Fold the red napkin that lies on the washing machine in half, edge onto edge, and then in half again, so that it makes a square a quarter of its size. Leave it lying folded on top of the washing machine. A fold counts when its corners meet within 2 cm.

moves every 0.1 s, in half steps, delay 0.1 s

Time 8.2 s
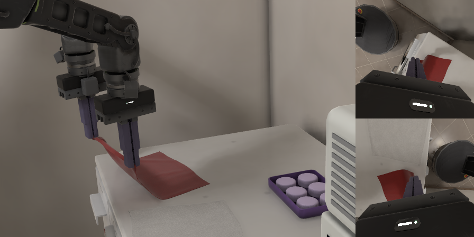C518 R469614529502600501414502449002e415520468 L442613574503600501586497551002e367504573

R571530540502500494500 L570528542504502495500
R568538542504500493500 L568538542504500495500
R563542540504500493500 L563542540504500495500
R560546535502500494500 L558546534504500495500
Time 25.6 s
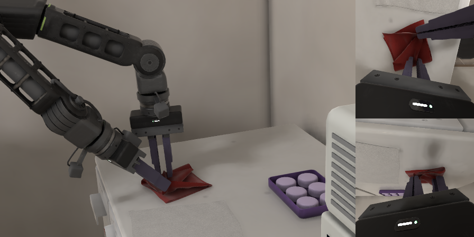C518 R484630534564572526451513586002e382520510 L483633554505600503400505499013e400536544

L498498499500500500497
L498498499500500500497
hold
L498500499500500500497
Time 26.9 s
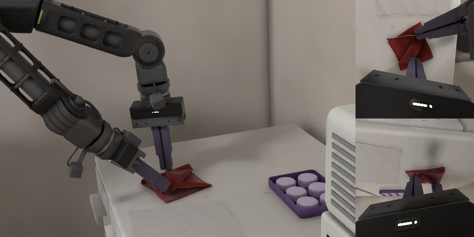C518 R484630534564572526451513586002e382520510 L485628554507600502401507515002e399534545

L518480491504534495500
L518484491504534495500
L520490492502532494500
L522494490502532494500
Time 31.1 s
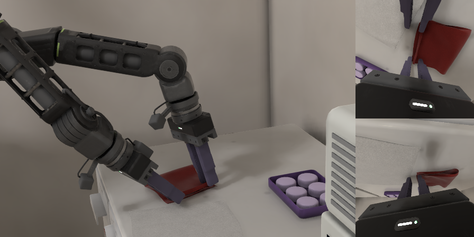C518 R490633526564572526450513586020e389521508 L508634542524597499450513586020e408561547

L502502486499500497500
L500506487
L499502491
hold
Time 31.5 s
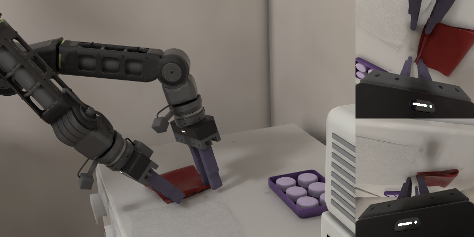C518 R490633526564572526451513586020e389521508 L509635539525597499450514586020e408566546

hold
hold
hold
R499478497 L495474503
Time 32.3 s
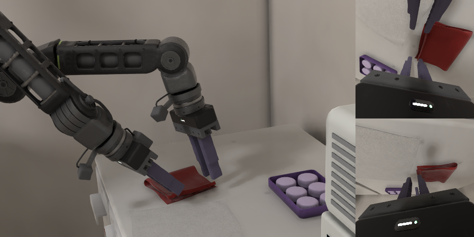C518 R491627526563573526450513586020e389516503 L509627540525597499450513586020e408568547

R506468487500498506500e528470429 L483464513504500499500e488422492
R504470487502500507531e532472416 L482464515506500500531e488448498
R509472480501500509500 L480466523506500500500e487448500
R513472473501500511500 L474468529508498501500
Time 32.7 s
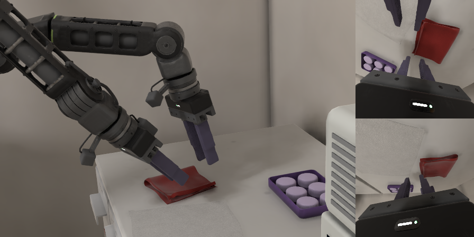C518 R492620523560575527450510586035e394509487 L507620543525597503451510586035e405551546

R521462469501500509500 L470468532508498501500
R520462465503500509507 L466466539508500501507
R525464456503498511500 L454466556510500501500
R530468447502498513500 L442470567510498501500
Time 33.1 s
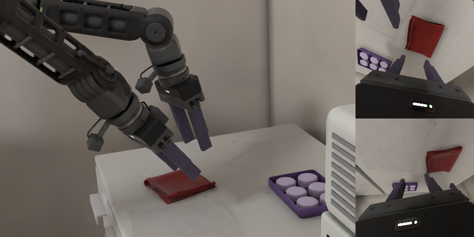C518 R497613514554580527449505586060e405509454 L500612552525596509450504586060e398532546

R531472445503500511500 L439478568508498501500
R527478450 L446486562
R521486463501498503500 L457490547502500501500
R512492477 L470494532
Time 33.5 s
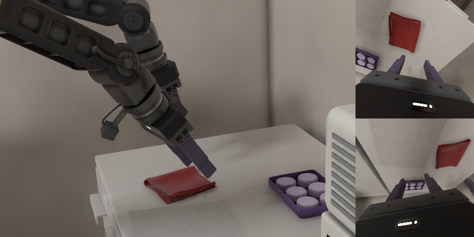C518 R504607504549583528449501586060e406512444 L490608564525596514449501586060e391521549

L485498514
R499498497
hold
L497498501
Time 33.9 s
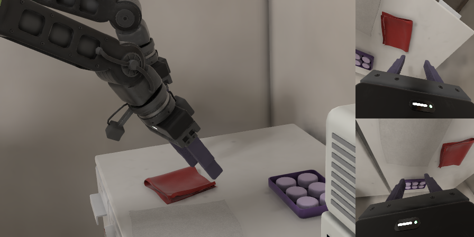C518 R505607500548583529448500586060e407513442 L486608568524596514449500586060e388518550

hold
hold
R497498501 L497498501
hold
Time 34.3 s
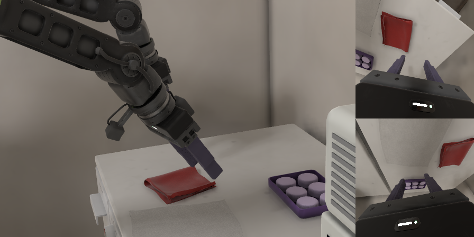C518 R505607500548583529448500586060e407513442 L486607568524596514449500586060e388518550

R497498501 L497498501
hold
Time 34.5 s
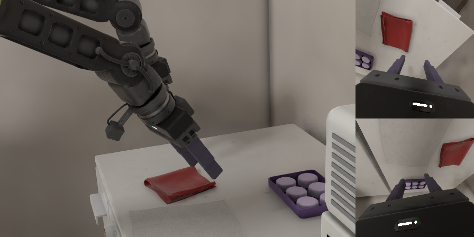C518 R505607501548583529448500586060e407513442 L486607568524596514449500586060e388518551

L497498501
hold
hold
hold
R497498501
done
